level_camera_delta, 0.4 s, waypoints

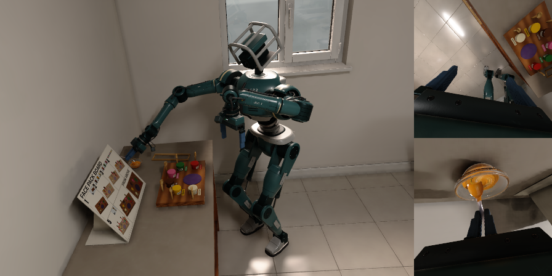R -551 946 1585, -71 57 -40, 49 0 -87, 8. L 52 666 1196, 0 100 0, -59 0 81, 110. Base. Camera 1017, -4 47 88, 100 9 0

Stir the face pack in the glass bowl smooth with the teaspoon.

R494500483500500500492 L500500500
